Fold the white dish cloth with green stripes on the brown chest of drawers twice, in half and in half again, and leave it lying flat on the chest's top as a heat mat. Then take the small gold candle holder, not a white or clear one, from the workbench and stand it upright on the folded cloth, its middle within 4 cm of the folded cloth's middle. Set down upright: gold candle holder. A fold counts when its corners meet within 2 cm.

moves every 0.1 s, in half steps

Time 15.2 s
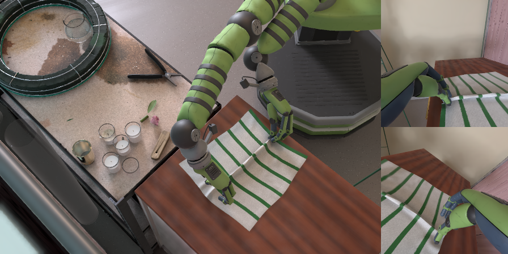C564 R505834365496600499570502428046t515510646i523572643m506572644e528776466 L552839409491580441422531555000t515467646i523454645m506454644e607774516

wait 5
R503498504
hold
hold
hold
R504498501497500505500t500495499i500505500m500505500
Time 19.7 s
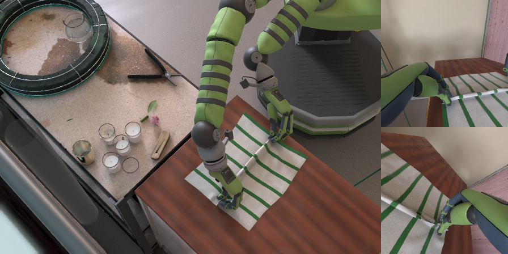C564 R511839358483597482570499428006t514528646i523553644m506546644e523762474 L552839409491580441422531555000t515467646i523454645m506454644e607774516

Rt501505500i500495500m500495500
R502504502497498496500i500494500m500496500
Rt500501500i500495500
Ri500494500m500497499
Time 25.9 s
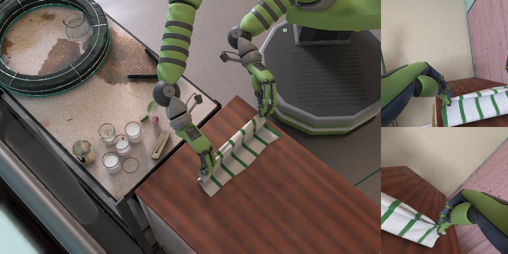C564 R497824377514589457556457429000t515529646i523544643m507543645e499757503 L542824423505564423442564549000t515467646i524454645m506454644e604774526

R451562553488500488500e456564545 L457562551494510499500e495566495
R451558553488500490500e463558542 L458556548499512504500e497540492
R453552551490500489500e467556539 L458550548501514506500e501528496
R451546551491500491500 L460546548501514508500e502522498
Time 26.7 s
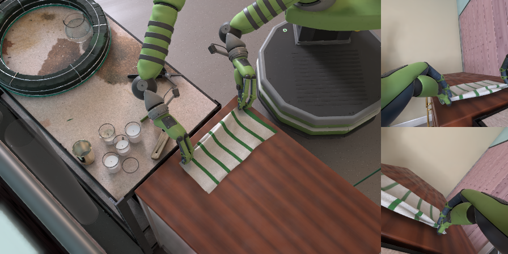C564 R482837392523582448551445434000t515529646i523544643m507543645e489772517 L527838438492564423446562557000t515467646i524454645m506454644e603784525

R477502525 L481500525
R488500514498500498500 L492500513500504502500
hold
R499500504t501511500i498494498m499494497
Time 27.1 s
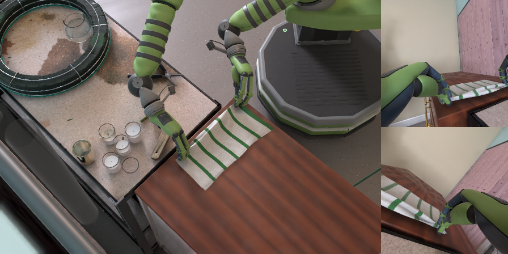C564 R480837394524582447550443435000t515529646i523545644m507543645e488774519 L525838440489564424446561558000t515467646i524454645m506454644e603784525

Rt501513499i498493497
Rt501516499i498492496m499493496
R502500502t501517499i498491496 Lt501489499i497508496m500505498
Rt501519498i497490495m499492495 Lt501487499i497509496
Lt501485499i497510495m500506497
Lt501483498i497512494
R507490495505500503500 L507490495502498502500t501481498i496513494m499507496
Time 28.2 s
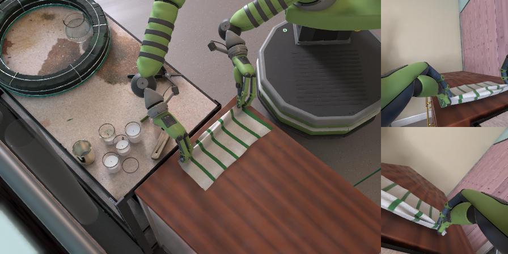C564 R482835391518586453554451431000t515530646i524544644m507543645e490767515 L528835437491566425443558558000t515467646i524454645m506454644e604780523

R554442452526502529500 L550442451515486508500
R557442447526504527500t501510500i498495498m499495497 L555440446517488508500m500504498
R557442447526504527500 L557440445519490507500
R555444448523504523500t501509500i499496498 L557442447518494510500
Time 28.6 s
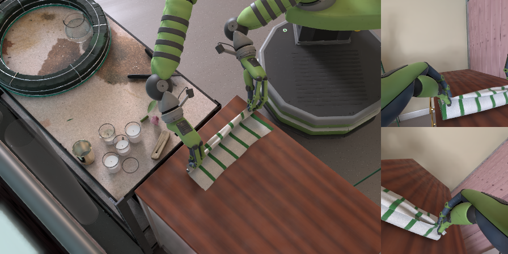C564 R490827384504594466558470425000t515529646i523544644m506543645e500752505 L536826429493572431436551558000t515467646i524455645m506454644e608768517

R552448452519504522500 L554446450516496510500
R548452455517504518500 L552450452516500512500
R548454457514504516500 L550454455516502512500
R545458461514502512500 L548456457514502512500
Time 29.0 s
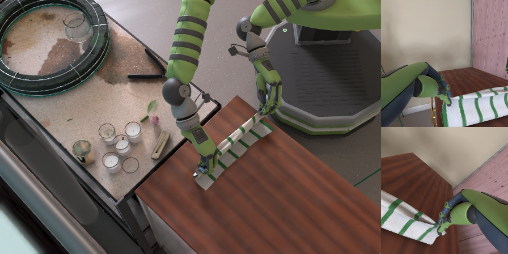C564 R497820377494597476559484421000t515529646i523544644m506543645e510744496 L544819421490577437433541562000t515467646i524455645m506454644e615754511

R540462466512502510500 L543462464512502510500
R525472478507502509500 L531474475
R514484488 L516484488
hold
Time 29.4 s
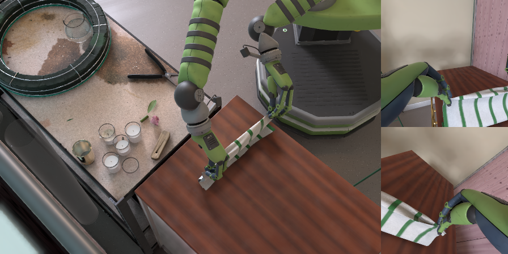C564 R502815372489598481559491420000t515529646i524544644m506543645e517741490 L549815417485580441432535564000t515467646i524455645m506454644e620746508

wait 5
R502498502
hold
hold
hold
R502496502
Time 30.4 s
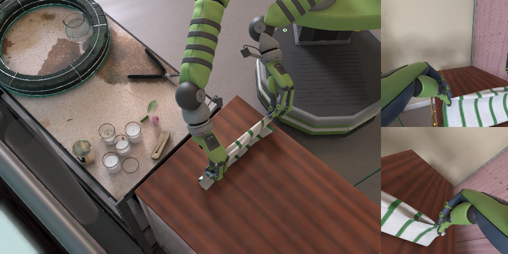C564 R502815372488597481559492420000t515529646i524544644m506543644e517741490 L549814417485580441432535564000t515467646i524455645m506454644e620746507

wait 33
R502496502500500498500
R502494502495500497500 L504494501
R504490499491500491500 L506490499496500499500
R504484499484502486500 L509484495493502495500
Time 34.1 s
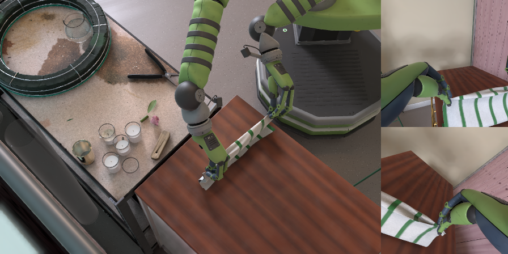C564 R502815372490597479559489420000t515529646i524544644m506542644e516742491 L549814416486579441432535564000t515467646i524455645m506454644e620746507

R504480499479502483500 L511480494491502491500
R504478499477502481500 L513478492491502491500
R504478501479502481500 L511478494491502491500
R504482501484502484500 L509482495
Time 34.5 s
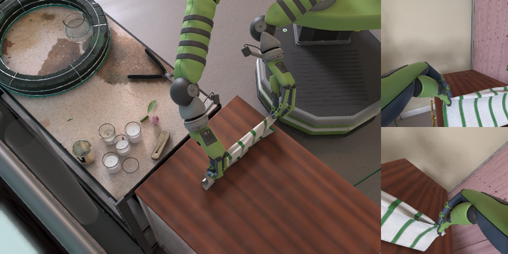C564 R503812371499595469556475421000t515529646i524544644m506543644e511743495 L551811415488577437434541563000t515467646i524455645m506454644e620745508

R504488501488500488500 L508486497493500495500
hold
R502494500495500497500 L504494501498500498500
hold
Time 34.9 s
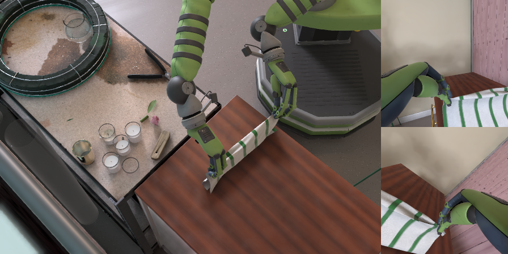C564 R504811370504593464554468422000t515529646i524544644m506543644e509745498 L551810414490576435435544562000t515467646i524455645m506454644e620745509

hold
L502498502
hold
hold
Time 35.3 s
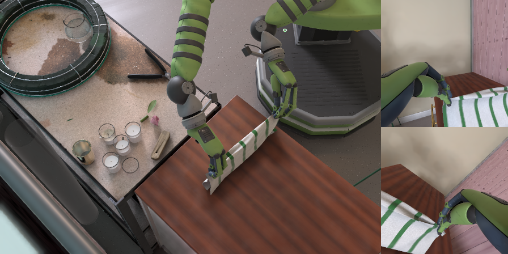C564 R504811370504593464554468423000t515529646i524544644m506543644e508745498 L551809414490576436436544562000t515467646i524455645m506454644e620745509

hold
hold
hold
R501504504505502505500 L504506499503502504500
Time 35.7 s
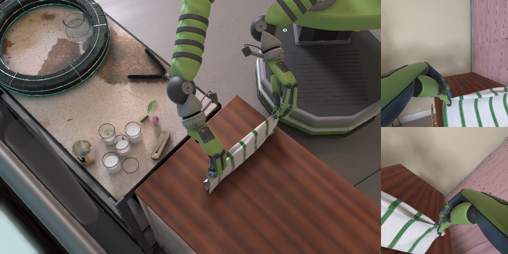C564 R504811370504593464554468423000t515529646i524544644m506543644e508745498 L551810414490576436436544562000t515467646i524455645m506454644e620745509

R499512508509504509500 L506514499505506505500
R494522513514506514500 L503524504509506509500
R488528518518506516500 L495530509512506510500
R483532521518504516500 L486534518512504510500
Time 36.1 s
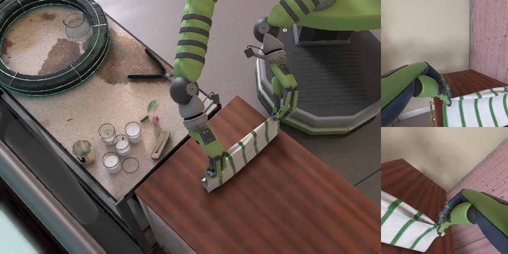C564 R502814372498595470554476419000t515529646i524544644m506543644e511742496 L551813414486578439436540566000t515467646i524455645m506454644e621744508

R483530521516500512500 L481532521509500507500
R486520516509500509500 L484522518
L492510513
L499504508500500502500
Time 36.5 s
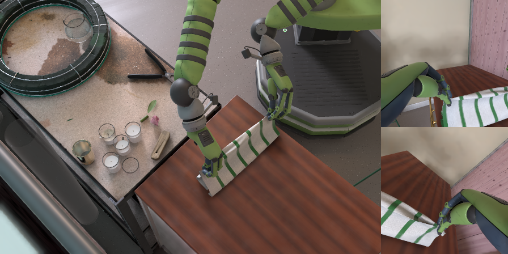C564 R499818375492597476555484418000t515529646i524544644m506542644e513742495 L548817417483580442435535567000t515467646i524455645m506454644e620746508

Le503504492
hold
L502498502
hold
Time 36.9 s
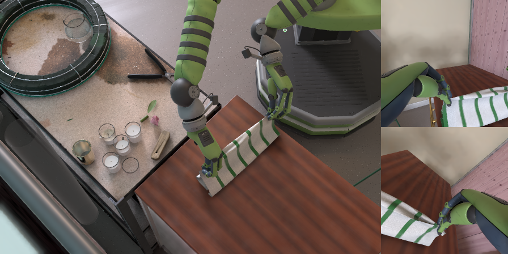C564 R499818375492597476555485418000t515529646i524544644m506542644e513742495 L548818417483580442434535567000t515467646i524455645m506454644e621746507

hold
hold
R492508513 L490510514
R479520525502498502500 L477522525
R467534537 L465536539
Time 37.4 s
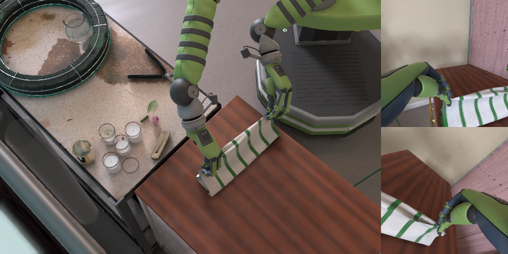C564 R498819376492597477555485418000t515529646i524544644m506542644e512742496 L547819419483580442435535567000t515467646i524455645m506454644e620747507

R460540542 L460542544500498500500
R460542544 L460546546
R458544544 L458546546
R463540542 L462542544
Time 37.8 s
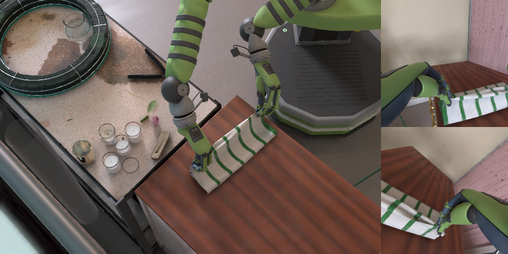C564 R492826382491597477556486418000t515529646i524544644m506542644e508744499 L540826425483580442434535567000t515467646i524455645m506454644e615755510

R467536537 L465538537498500498500
R470530532500498498500 L470534532
R474526528498498498500 L474528530498500498500
R482516519 L483518523
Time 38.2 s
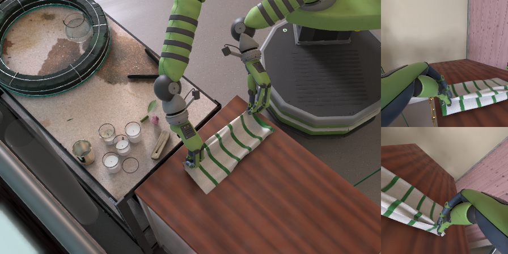C564 R486832387492597477556485418000t515529646i524544644m506542644e504747503 L535832430484579441434536566000t515467646i524455645m506454644e610763513

R492508511 L492510513
hold
hold
hold
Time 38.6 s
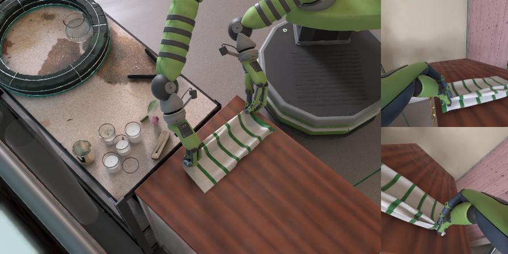C564 R485833389493597476556484419000t515529646i524544644m506542644e503748504 L533834432484579441434536566000t515467646i524455645m506454644e609765514

hold
R499498504498498498500 L497500507496498499500
R497498507495496497500 L492502513493496495500
R495498509493494495500 L486504518491494493500
R495498509493494495500 L485502520491494493500
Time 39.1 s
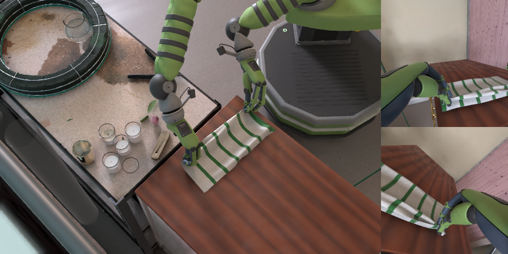C564 R485834389494597475557482420000t515529646i524544644m506542644e502749505 L532834433487578439434539564000t515467646i524455645m506454644e608769516

hold
hold
hold
hold
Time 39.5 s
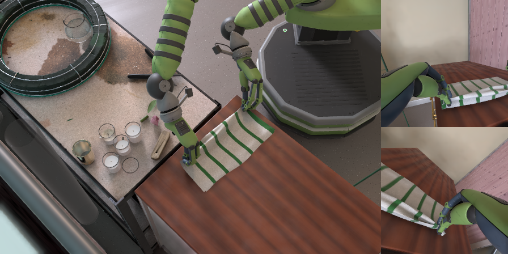C564 R484834390496596473558480421000t515529646i524544644m506542644e500751506 L531835434489577437434542562000t515467646i524455645m506454644e606775517

hold
R501500504495500495500 L501500504495500497500
R499502506488500490500 L499502506491502495500
R493508511481500482500 L497506510484504490500
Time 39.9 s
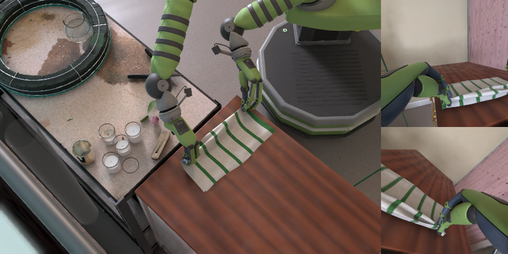C564 R484834390499595470558476422000t515529646i524544644m506542644e499752507 L531835435491575435435545561000t515467646i524455645m506454644e606776518

R490510514477500477500 L495508511480508487500
R488512514472500474500 L496512513478508485500
R490512514470500474500 L495512511478510485500
R492510511475500477500t501511500i498495498 L497510510480508487500
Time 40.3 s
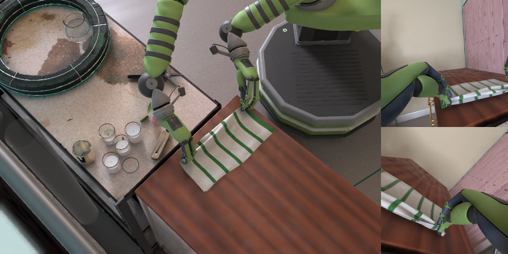C564 R483836391512589457553457427000t515530646i524544644m506543644e492762514 L530837436493568427441556558000t515467646i524455645m506454644e604780521

R493506511479500483500t500509500 L499506508484506490500
L501502506
R499500504493500495500 L503500504493502497500
hold
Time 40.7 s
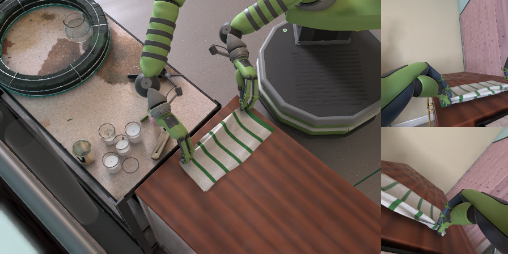C564 R483837391517585451550449430000t515530647i523544644m506543644e489768518 L529837436494564424445562556000t515467646i524455645m506454644e603783523

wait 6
R500496502
hold
hold
Rt501506500i499499499m500499499 Lt500494500i499503498m500501499
Rt500493500i501512500m501513500 Lt500507501i500490500m500488500
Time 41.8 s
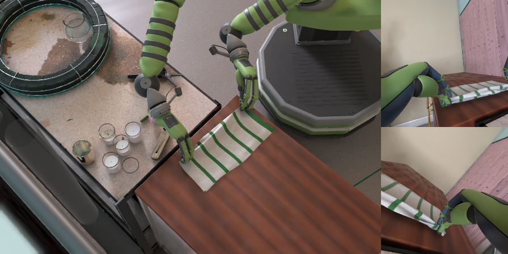C564 R482837391518585451550449430000t515530647i523545644m506543645e489769518 L529837436494564423445562556000t515467646i524454645m506454645e603783523

Rt500480500i501520500m500523500 Lt500522500i500481500m500480500
Rt500475499i501523500m500527500 Lt500527499i501472500m500477500
Ri499521500m500517499 Lt500525498i499478499m500485499
Rt501484498i499513500m500512499 L503506504502500500500t498523497m500488499
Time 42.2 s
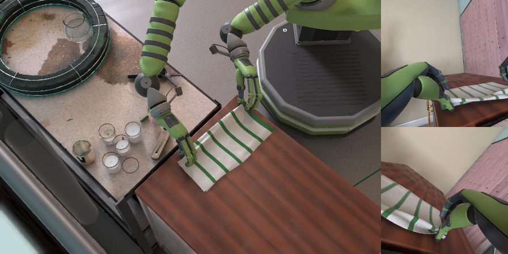C564 R483836391518585450550449430041t514514647i524570644m506570644e489768517 L530836436494563423445562555038t517481648i524427644m506430644e603783523

R501506504t501486498 Lt498523496
Rt501485497 Lt497523495m500496500
Rt501485497 L503512504t496524494
Rt501485497 Lt495524494
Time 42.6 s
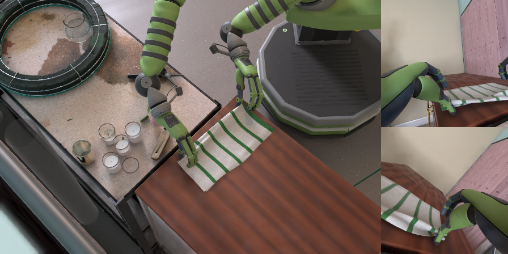C564 R483835391517585450550449430053t514509646i523576644m506576643e489768517 L530835436494563423444562555049t518487647i523423644m506423643e604782523

Rt501486497 Lt494525493
Lt494525493
Rt502487496 Lt493525492
Lt493525492
L501518506t492526492
Lt492526491
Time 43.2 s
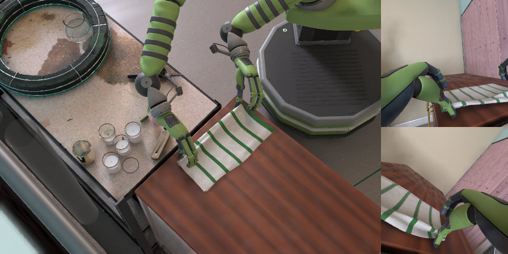C564 R483835391517585451550449430057t515504645i523576644m506576643e489768517 L530834436494563423444562555054t517492647i523423644m506423643e604782523

R497502508 L501508510t492526491
R496482513 L503490518t491526491
R499462518502502500500 L508470525504502497500t491525491
R507444521504506499500 L518452530506502499500
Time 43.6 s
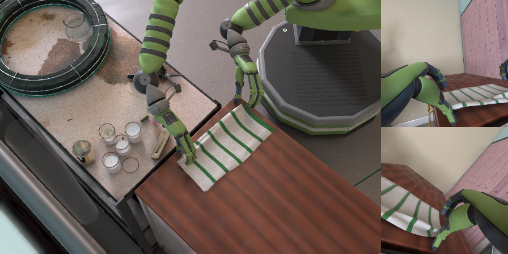C564 R482833393517586451550450429063t517499645i523576644m506576643e489766519 L530832438493564424444561556069t512507643i523423644m506423643e604778524

R521440519510514499500t499502500 L540444525510502503500t494513493
R537454519518522499500t498506501 L566442513517504506500t501498499e540350494
R549472517524530499500 L590452505523504509500t505488503e556338482
R557484514528534500500 L603462500528506510500t505488503e573340472
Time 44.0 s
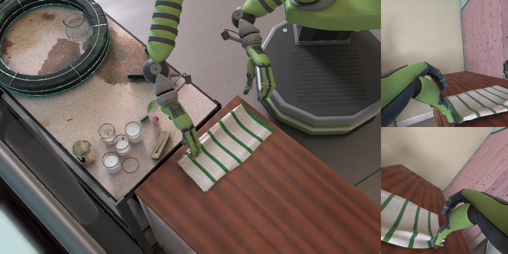C564 R487826396512590458541457420058t515503645i523576644m506576643e492753522 L539825440490571430444554563063t512502644i523423644m506423643e609757525

R559490514528536500500t500502500 L607468499530504512500t503491502
R561492514530536500500 L609470499532504512500t502495501
R561492514530536500500 L609472499532504512500
R561492514530536500500 L609472499532506512500
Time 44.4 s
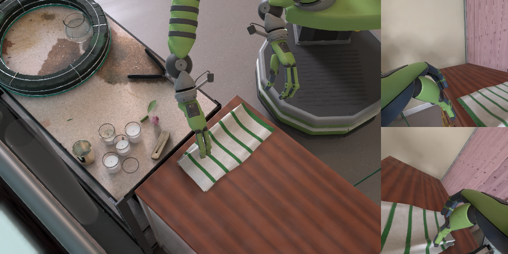C564 R496826398506596472524471407056t515506646i523576644m506576643e501738520 L556821440483580443443539572057t515495646i523423644m506423643e622734520

R557492514528536500500 L609472497532506512500
R555492514528534500500 L605472497530506510500
R552492513526534500500 L596476496528504510500
R550492511526532500500e601434445 L583480498523504509500
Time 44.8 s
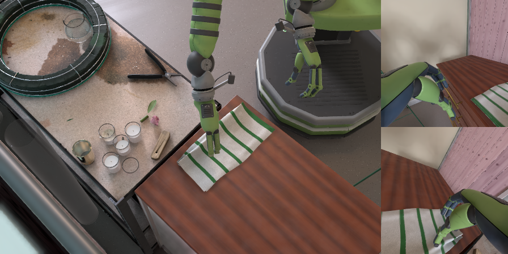C564 R505826401502599486505486401056t515506646i523576644m506576643e516724512 L571817440476587457443524579057t515495646i523423644m506423643e638718516

R546492510524530501500e598444448 L568482498521502507500
R544498510524530501500e596456448 L548486499515502504500
R544506510524530501500e595466446
R538520509520526501500e578480449 L512496502
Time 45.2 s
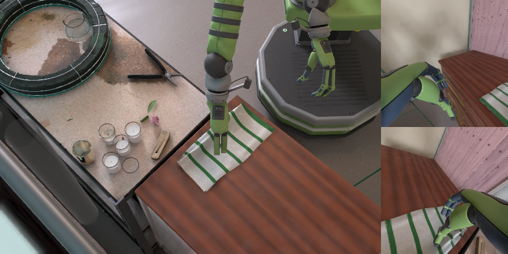C564 R511826403501600499489499401056t515506646i523576644m506576643e531716504 L578816441473589464444516581057t515495646i523423644m506423643e648712513

R525536509
R513540506
R507530503504504501500
R504514501
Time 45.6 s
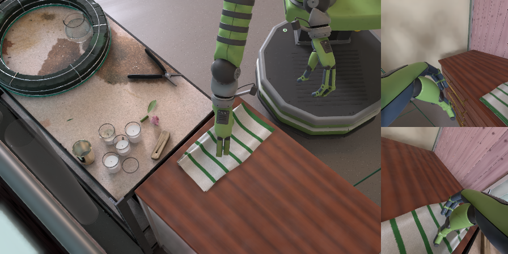C564 R513832404501600504484504401056t515506646i523576644m506576643e537716499 L578816441473589464444516581057t515495646i523423644m506423643e648712513

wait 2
L502498502
R503498504
R506498511500506500500
R510496525498514500500
